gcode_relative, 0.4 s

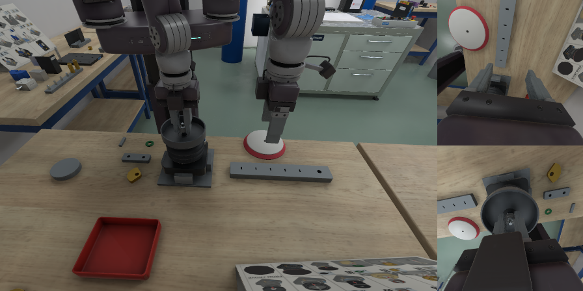R 411 -28 166, 0 0 -100, -34 -94 0, 21. L 531 161 212, 0 0 -100, 94 -35 0, 70. Base. Camera 851 -71 499, -69 23 -68, 30 95 2

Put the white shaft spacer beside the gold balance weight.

T1 G91 G1 X0.7 Y-0.6 Z10.1 A0.0 B0.0 C0.0 S0.3
